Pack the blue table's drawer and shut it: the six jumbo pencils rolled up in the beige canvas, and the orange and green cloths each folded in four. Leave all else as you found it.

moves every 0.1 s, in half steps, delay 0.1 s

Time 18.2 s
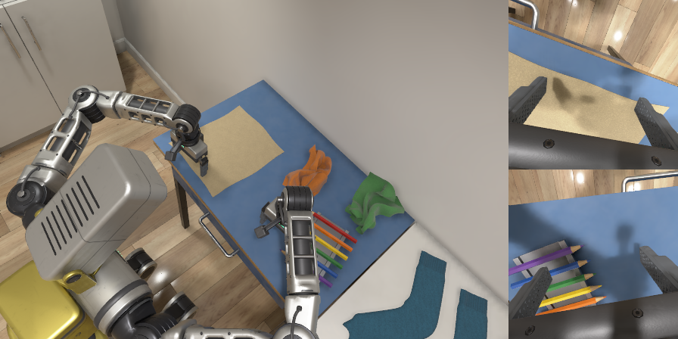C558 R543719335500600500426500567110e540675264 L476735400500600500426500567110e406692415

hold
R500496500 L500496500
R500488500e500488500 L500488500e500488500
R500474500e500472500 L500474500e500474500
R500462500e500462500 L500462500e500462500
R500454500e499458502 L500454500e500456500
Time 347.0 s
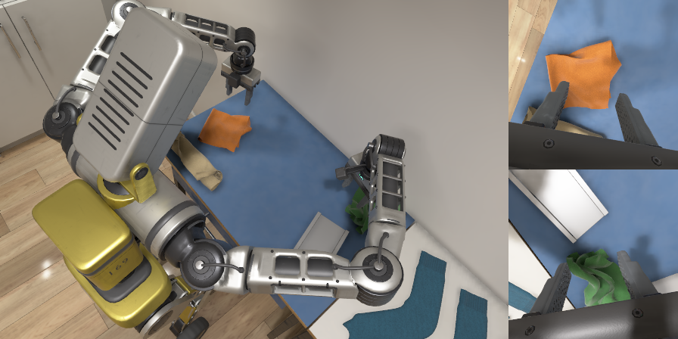C558 R590700359500600500454500589059e570644290 L510707446500600500584500445056e439641441

L497534470500520500500
L495546459500526500493
L494552454500528500500
L496550455500530500494
L495550453500530500500
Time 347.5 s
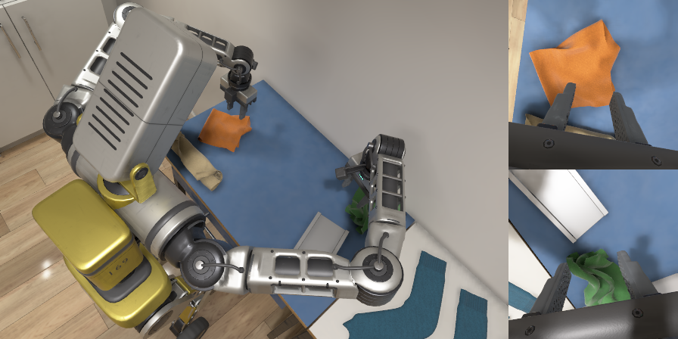C558 R590700359500600500454500589059e570644290 L509719436500600500570500428038e440645442

L495552453500530500493
L494552454500530500500e514516498
Re497492500 L496550457500528500500e516514496
L496548466499522499500
L497546476499514499500
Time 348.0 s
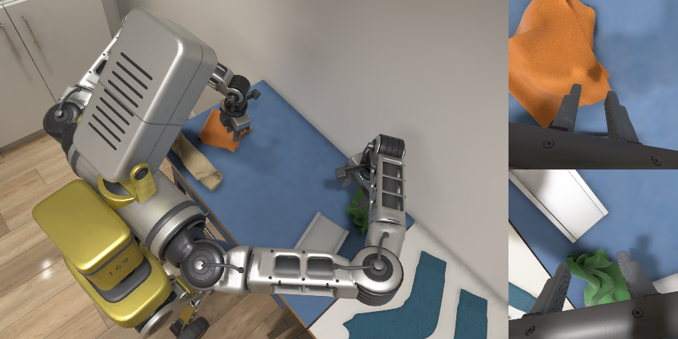C558 R590700359500600500454500589059e569643290 L508733423500600500547500412031e444650441

L499536490500506500500
L500526497500502500497
L500518500
L500514500500500500500
L500510500
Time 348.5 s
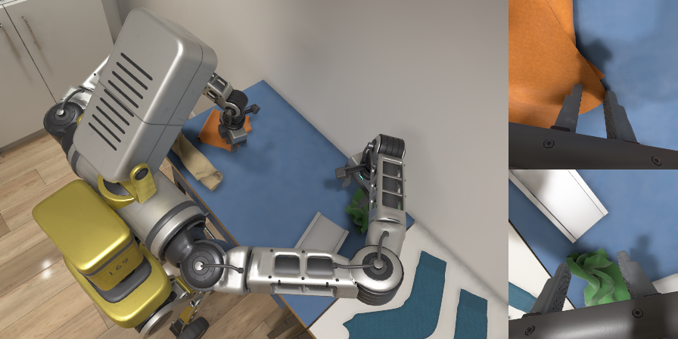C558 R590700359500600500454500589059e569643290 L508741421500600500543500410028e446654441

L500508500
hold
hold
L499508501499500501494
hold
hold
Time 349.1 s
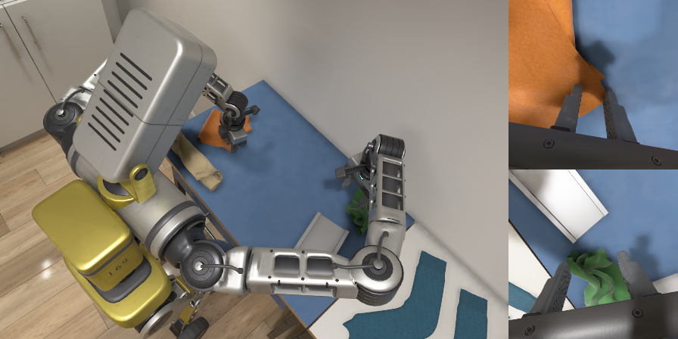C558 R590700359500600500454500589059e570643290 L508741421500600501543501410023e446654441

hold
L499508499500500500496
hold
L500506497497500500500
hold
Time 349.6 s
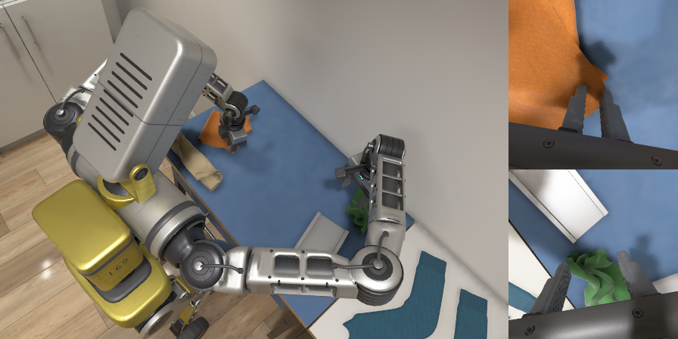C558 R590700359500600500454500589059e570643290 L508741422500600501543501410018e446654441

L499508499499500501494
hold
hold
hold
L497506497497500500497
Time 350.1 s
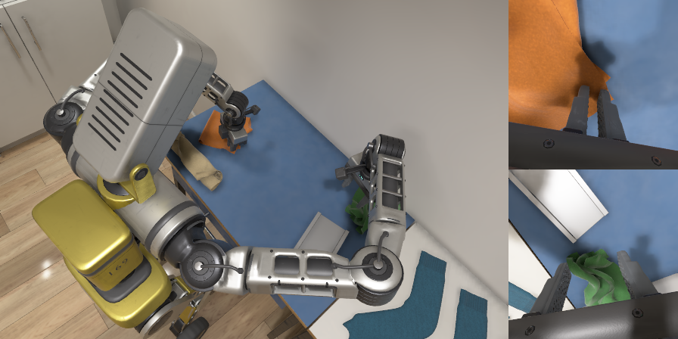C558 R590699359500600500454500589059e569643290 L508741422500600501543501410012e447654441

hold
hold
hold
L499508499499500501497
hold
L499508499499500501505
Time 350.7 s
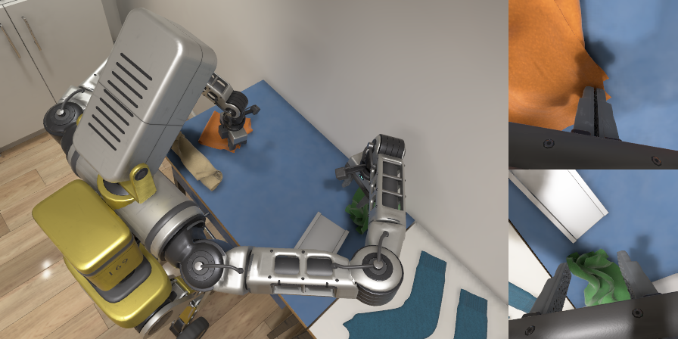C558 R590699359500600500454500589059e569643290 L508741422500600501543500410002e446654441

hold
L499508499499500501495
hold
hold
hold
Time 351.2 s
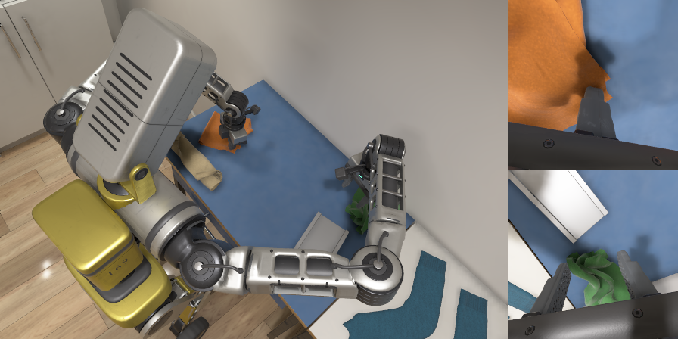C558 R590699359500600500454500589059e570643290 L508741422500600501543501410000e446654441

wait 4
R501504501501506499500 L497494497500500500510
R501508504506512497500 L497478497499502499516
R501512504510520496500 L500458500497510497500
R501514504512528495497 L501448499496518496510
R501516504513530494500 L500448497493522493500
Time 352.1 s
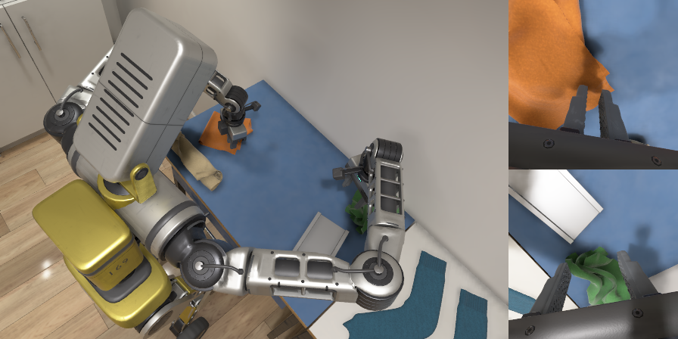C558 R591702360503600506468495595056e569644287 L508734421502600499536498407026e443651442

R503516506513530494500 L500450497493524493504
R503514506513532494500 L500458494495524488500
R503516506513532494500 L500468492495522486500
R503516506515530492500 L500478492495520483500
R503516506515530492497 L502484493495520480500
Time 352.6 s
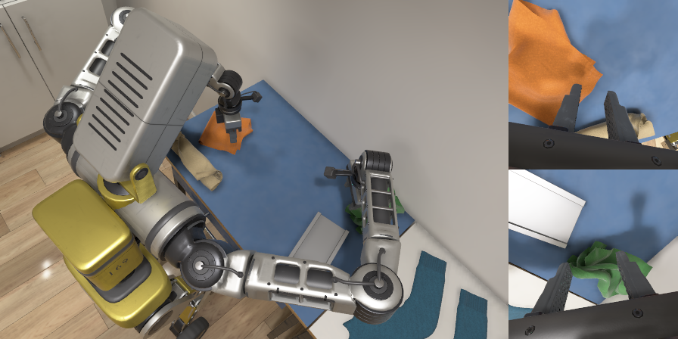C558 R591706362512598515494485599056e569646283 L508724420512599493516491402030e436648444

R501514504513530494500 L502486493497518479500e464498508
R503514503513530494500 L499486493495518480503
R504516504513530494500 L499484493495518480500
R504516504514530495497 L500484492497518479500
R504514504514530495500 L499484490497518479500
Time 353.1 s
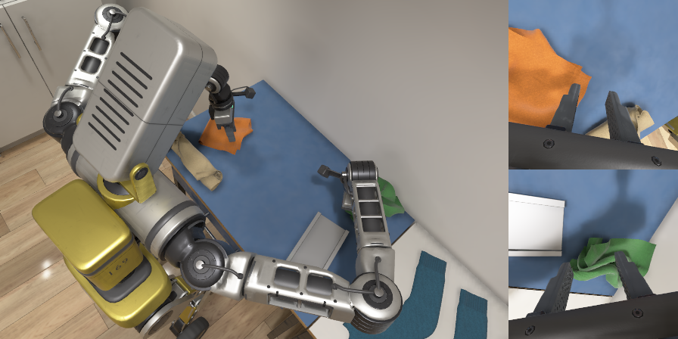C558 R592710363525594523523471593050e569649279 L508719417531594485494486401033e424649446

R503514503513532494500 L498484489495518480500
R503516503513532494500e500500500 L499484490494518478500
R503514503513530494500 L499484490494518478503
R503512503513530494500 L499484490495518480500
R503516503513530494496 L499484490495518480500
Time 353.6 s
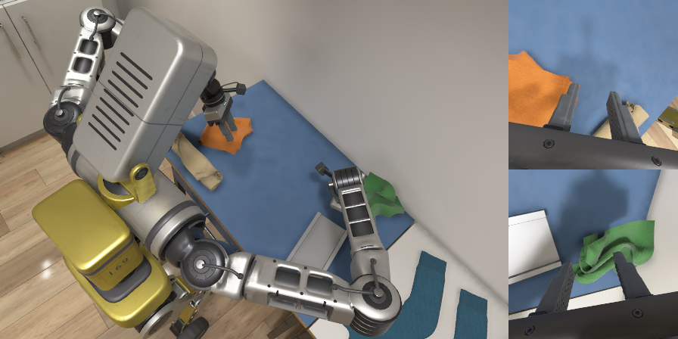C558 R593714364538589525547458578050e569650279 L508714414546585474474485405036e414654447

R504516502513530494500 L498484489497518479500
R504514502513532494500 L496484490497518479500
R504514502513532494500 L496482490495518480500
R503514503513530494497 L498482489495518480503
R503514503513530494500 L498482489495518480500
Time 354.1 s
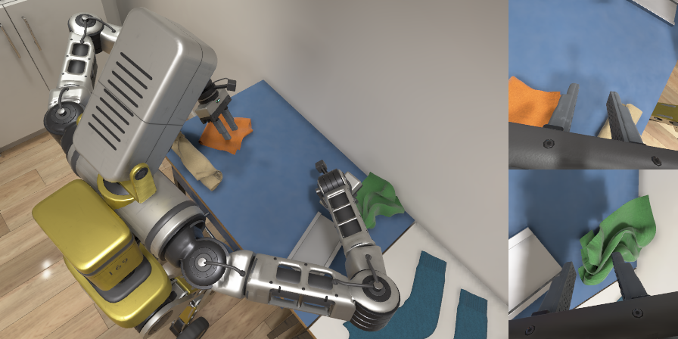C558 R594719364551583523564446555043e570652283 L507709411556574462455489411039e406659447

R503514500513532494500 L496482490494518478500
R503514500513532494500 L496484490495518477500
R501514501515530492500e504504526 L495484488497518479500
R503516500513530494500 L496482487495518480500
R503514500513530494497 L496482490495518480500
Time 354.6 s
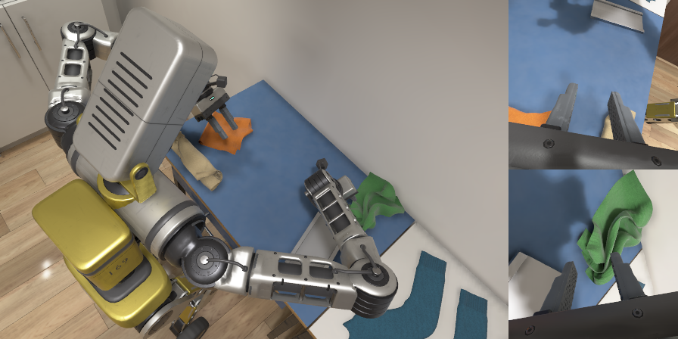C558 R595722365561577517572437530043e571654288 L506705409562561450440495420039e401663446

R503510500510524496500 L496486493496514484500
R500506500507516496500 L497490494498510489500
R500504500
hold
hold
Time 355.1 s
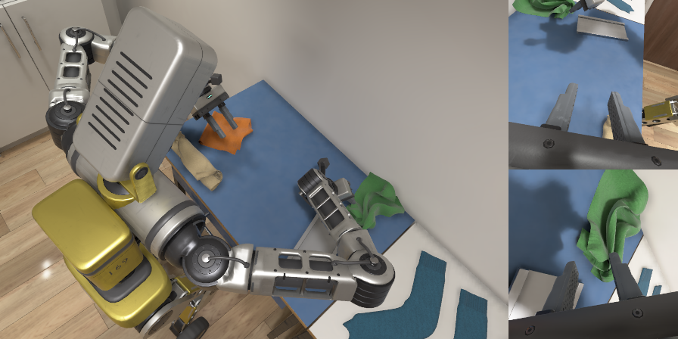C558 R595724365566574512573433514040e572656292 L505702407563553443433500426039e399667446

hold
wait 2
R508506500
R518514502500500500496
R527522505
R532528506
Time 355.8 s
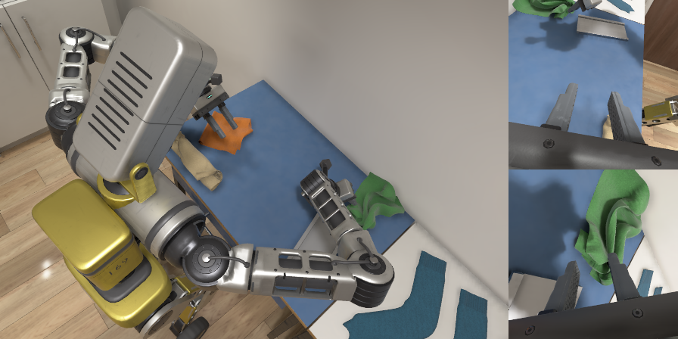C558 R599727365566574512573433514036e572657293 L505702407563553443433500426039e399667446

R529528506
R525524504
R522522504
R520522504
R515516505
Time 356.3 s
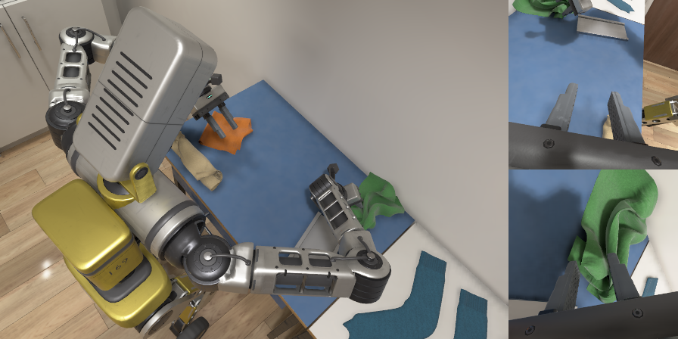C558 R605734366566574512573433514036e572660295 L505702407563553443433500426039e399667446

R510512502
hold
hold
R501500501
hold
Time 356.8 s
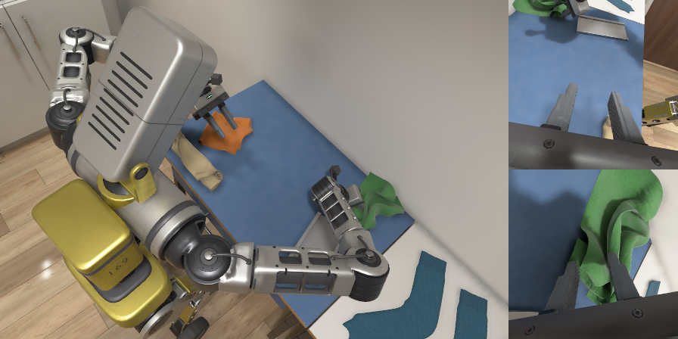C558 R607736367566574512573433514036e572661296 L505702407563553443433500426039e399667446

R500500500
R499500499500500500490
hold
R500500500
hold
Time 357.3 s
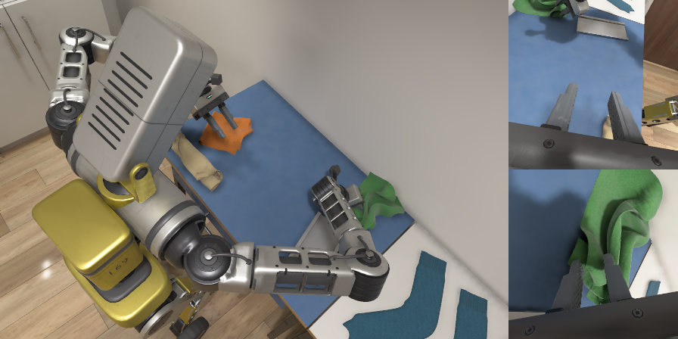C558 R607736367566574512573433514026e572661296 L505702407563553443433500426039e399667446

R500500500500500500490
R500500500500500500490
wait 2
R500500500500500500492
R500500500500500500492
hold
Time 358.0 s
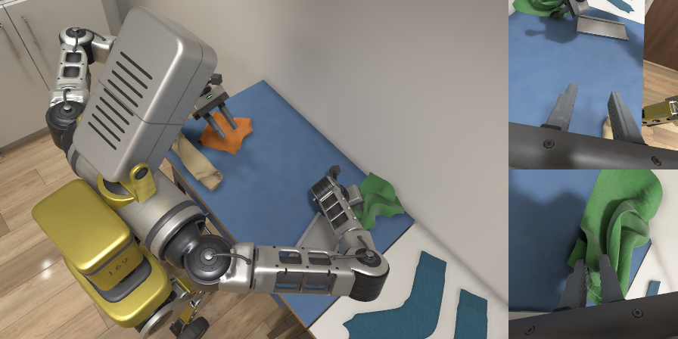C558 R607736367566574512573433514009e572661296 L505702407563553443433500426039e399667446

hold
R500500500500500500495
R500500500500500500495
hold
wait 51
R500492500500500503500
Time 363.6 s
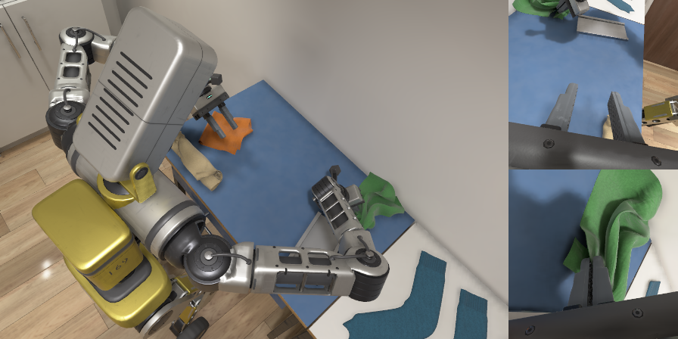C558 R607736367566574512573433514002e572661296 L505702407563553443433500426039e399667446

R499482501497498506500
R497468503495496507500
R496460501495496510500e499472496
R496448501494496514500
R493438501492494515500
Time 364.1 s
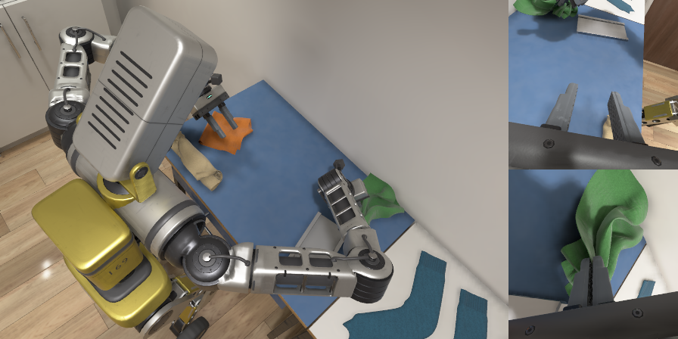C558 R606726367559580511578440519002e572655294 L505702407563553443433500426039e399667446

R489430502491492517500
R486428502491490517500
R483430499491488517500
R480430499491488517500
R477430499492488515500
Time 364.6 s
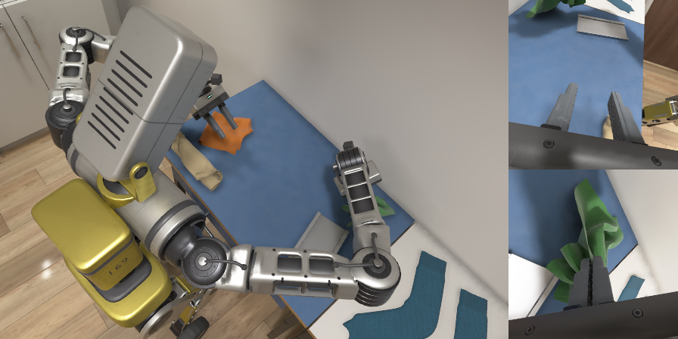C558 R602707367545589509583455531002e571647291 L505702407563553443433500426039e399667446

R477430499492486515500
R479430498491486517500
R477430499491488517500e491468508
R474430502491488514500
R472430502491486514500
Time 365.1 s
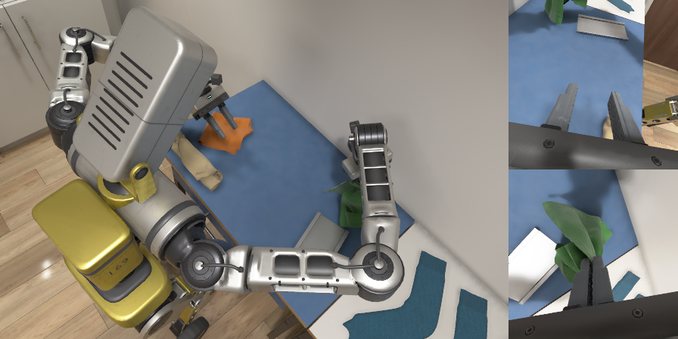C558 R595687367530595507584470545002e569640292 L505702407563553443433500426039e399668446

R467434503491486517500
R462438503491486517500
R456440505495488513500
R450444508495488510500
R447450510497488508500
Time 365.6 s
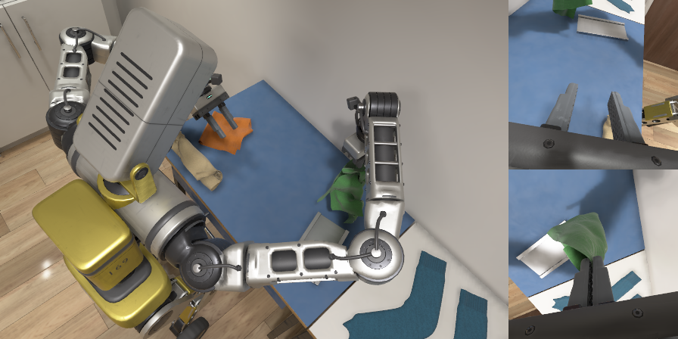C558 R584670368517599504580484557002e567633297 L505702407563553443433500426039e399668446

R443454514497490508500
R441454513497490508500e486470521
R440456511497490508500
R439456513497488508500
R440456514498488510500e478462520
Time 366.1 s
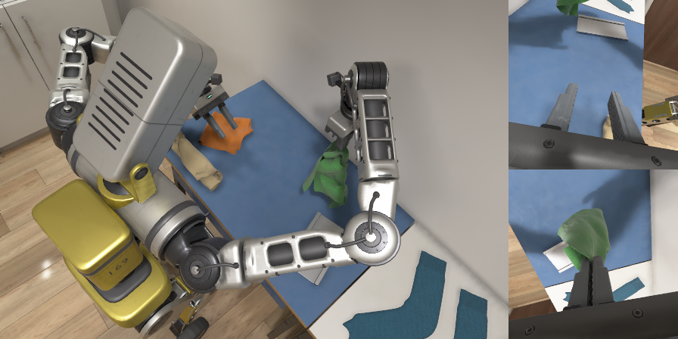C558 R569658371510600502575491565002e564627301 L505702407563553443433500426039e399667446

R441458513498490510500e471454516
R443458512497490508500e471458516
R451466509497490508500e477468516
R461472508498494507500
R473480506498496504500
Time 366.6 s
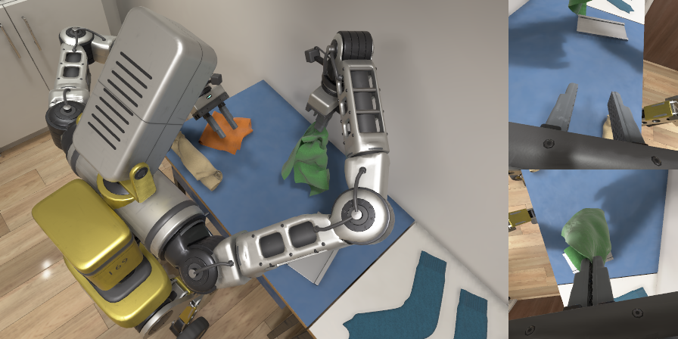C558 R553646375501600500569499572002e556616307 L505702407563553443433500426039e399667446

R483486505500496503500e488488505
R491494502
hold
hold
hold
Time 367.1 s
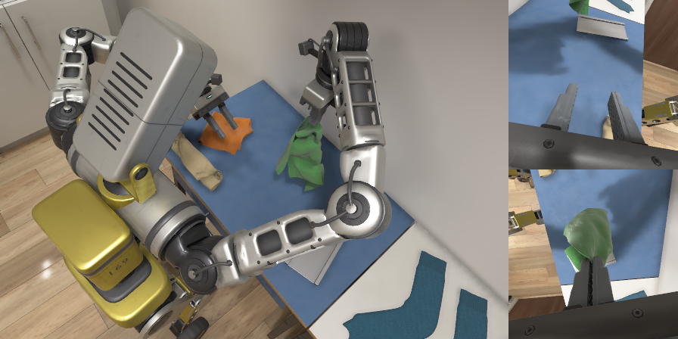C558 R551645375500600500568500574002e555614307 L505702407563553443433500426039e399667446

hold
hold
hold
hold
hold
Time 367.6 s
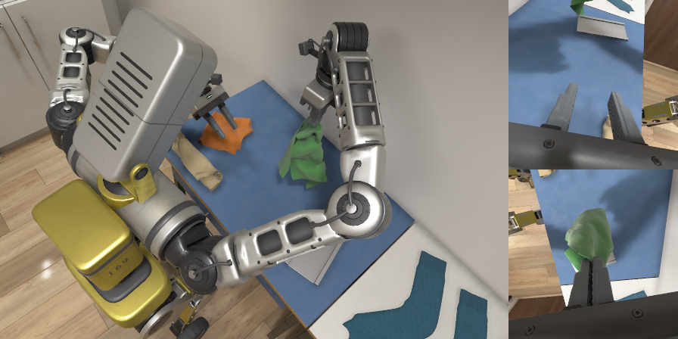C558 R551645375500600500568500574002e555614307 L505702407563553443433500426039e399667446

hold
hold
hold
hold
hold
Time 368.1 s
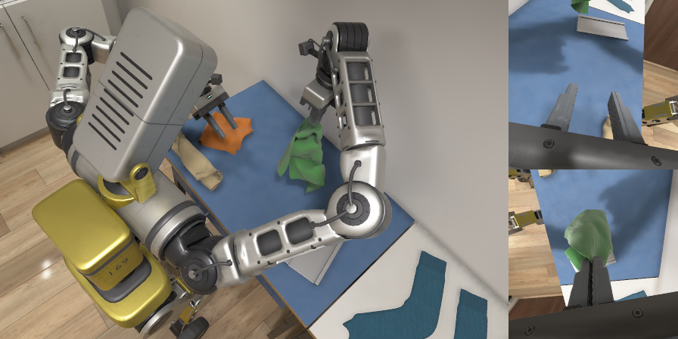C558 R551645375500600500568500574002e555614307 L505702407563553443433500426039e399667446

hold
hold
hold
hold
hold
